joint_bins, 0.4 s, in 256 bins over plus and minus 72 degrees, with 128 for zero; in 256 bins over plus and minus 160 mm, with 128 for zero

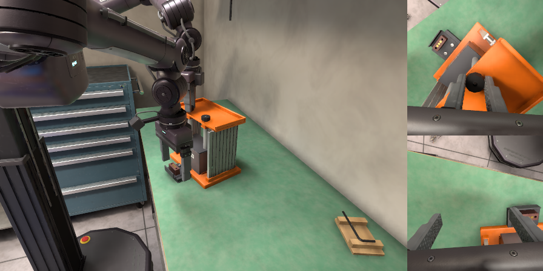R joints 112 56 -124 123 -71 2 129, 392 -234 953, 0 0 -100, -43 90 0, 100. L joints 114 7 -110 93 -72 23 146, 459 -21 1036, 0 0 -100, 48 88 0, 26. Torso joints 771. Base. Camera 373 -787 1329, 15 87 -46, 99 -17 0

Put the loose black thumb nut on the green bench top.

128 128 128 128 128 128 128 231 131 127 124 129 132 130 109 87 129 128 128 128
